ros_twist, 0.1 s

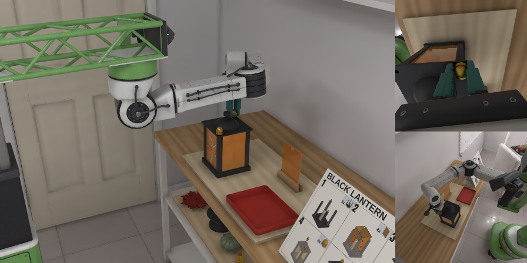R 830 258 213, 0 0 -100, 100 5 0, 24. Base. Camera -63 -1167 949, 41 80 -44, 89 -46 -1

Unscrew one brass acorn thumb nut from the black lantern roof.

twist: {linear: {x: 0.000, y: 0.000, z: 0.000}, angular: {x: 0.00, y: 0.00, z: 1.96}}
gripper: {position: 0.000}
cmd_vel: {linear: {x: 0.000, y: 0.000}, angular: {z: 0.00}}
